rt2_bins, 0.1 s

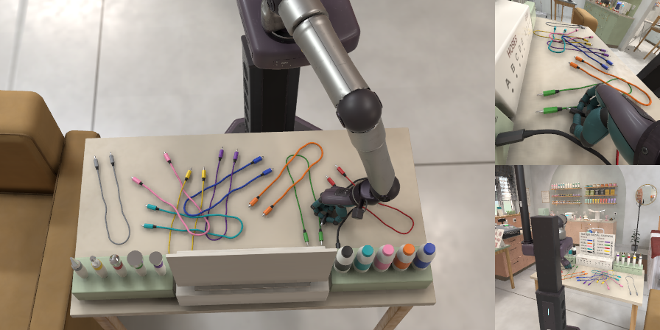R 456 28 799, 27 -26 -93, -69 -73 0, 0, tips 18 37 105, 18 59 107, 6 44 64, -10 41 57, -22 41 51. Base. Camera 1097 -319 2581, -44 8 -90, 22 98 -1

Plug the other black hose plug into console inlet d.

0 124 124 140 128 128 130 255 128 128 128 128 128 128 128 128 128 128 128 128 128 128 128 128 128 128
